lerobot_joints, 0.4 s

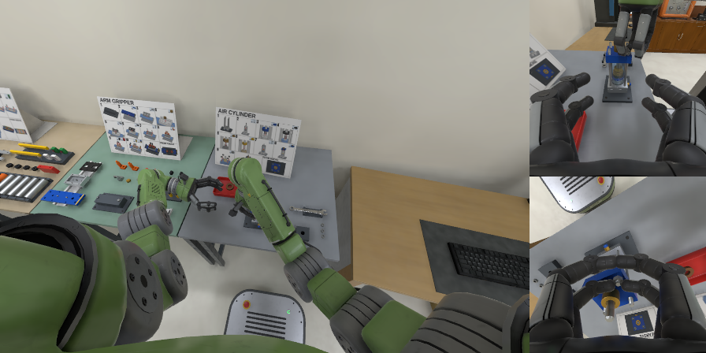R joints -42 14 22 80 113 156 90, 420 113 149, 0 0 -100, 43 90 0, 0, tips 18 -6 129, 18 4 129, -18 12 130, -18 -12 130. L joints 39 16 45 8 134 -165 41, 461 258 160, 0 -97 -26, -100 0 0, 72, tips 18 44 147, 18 -44 147, -18 -43 147, -18 44 146. Torso joints 812. Base. Camera 105 13 829, 58 8 -81, 14 -99 0
{"right_j1.pos": -42.5, "right_j2.pos": 13.8, "right_j3.pos": 22.1, "right_j4.pos": 80.2, "right_j5.pos": 112.7, "right_j6.pos": 156.3, "right_j7.pos": 90.5, "right_grip.pos": 0, "right_thumb_x.pos": 18.5, "right_thumb_y.pos": -6.4, "right_thumb_z.pos": 128.9, "right_index_x.pos": 18.4, "right_index_y.pos": 3.9, "right_index_z.pos": 128.9, "right_middle_x.pos": -18.4, "right_middle_y.pos": 12.0, "right_middle_z.pos": 130.1, "right_ring_x.pos": -18.4, "right_ring_y.pos": -11.8, "right_ring_z.pos": 130.5, "left_j1.pos": 38.6, "left_j2.pos": 16.3, "left_j3.pos": 44.8, "left_j4.pos": 8.3, "left_j5.pos": 134.1, "left_j6.pos": -164.7, "left_j7.pos": 41.1, "left_grip.pos": 57, "left_thumb_x.pos": 18.4, "left_thumb_y.pos": 44.0, "left_thumb_z.pos": 146.6, "left_index_x.pos": 18.4, "left_index_y.pos": -44.2, "left_index_z.pos": 146.7, "left_middle_x.pos": -18.4, "left_middle_y.pos": -43.4, "left_middle_z.pos": 146.9, "left_ring_x.pos": -18.4, "left_ring_y.pos": 44.3, "left_ring_z.pos": 146.4, "t1.pos": 812.0, "forward.pos": 0.0, "left.pos": 0.0, "turn_left.pos": 0.0}

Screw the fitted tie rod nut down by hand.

{"right_j1.pos": -42.5, "right_j2.pos": 21.7, "right_j3.pos": 11.0, "right_j4.pos": 83.4, "right_j5.pos": 111.9, "right_j6.pos": 157.3, "right_j7.pos": 134.0, "right_grip.pos": 0, "right_thumb_x.pos": 18.4, "right_thumb_y.pos": 4.6, "right_thumb_z.pos": 121.0, "right_index_x.pos": 18.4, "right_index_y.pos": -14.1, "right_index_z.pos": 116.0, "right_middle_x.pos": -18.4, "right_middle_y.pos": -8.3, "right_middle_z.pos": 117.0, "right_ring_x.pos": -18.4, "right_ring_y.pos": 8.9, "right_ring_z.pos": 116.5, "left_j1.pos": 38.6, "left_j2.pos": 16.6, "left_j3.pos": 44.4, "left_j4.pos": 8.3, "left_j5.pos": 134.0, "left_j6.pos": -164.7, "left_j7.pos": 41.0, "left_grip.pos": 57, "left_thumb_x.pos": 18.4, "left_thumb_y.pos": 43.9, "left_thumb_z.pos": 146.6, "left_index_x.pos": 18.4, "left_index_y.pos": -44.3, "left_index_z.pos": 146.7, "left_middle_x.pos": -18.4, "left_middle_y.pos": -43.7, "left_middle_z.pos": 146.9, "left_ring_x.pos": -18.4, "left_ring_y.pos": 43.9, "left_ring_z.pos": 147.2, "t1.pos": 812.0, "forward.pos": 0.0, "left.pos": 0.0, "turn_left.pos": 0.0}
